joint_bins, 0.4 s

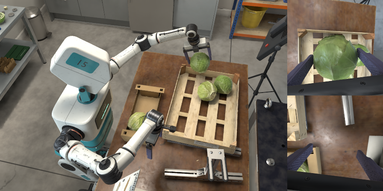R joints 113 23 -97 96 -68 91 -101, 433 -68 945, -1 0 -100, -13 -99 0, 128. L joints 105 59 -81 56 77 -95 95, 568 578 989, 28 15 -95, 94 17 30, 125. Torso joints 254. Base. Camera 593 -701 2170, -19 60 -78, 96 27 -4

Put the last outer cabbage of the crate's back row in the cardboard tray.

128 128 128 128 128 128 128 255 129 161 132 207 151 105 134 230 129 128 128 128
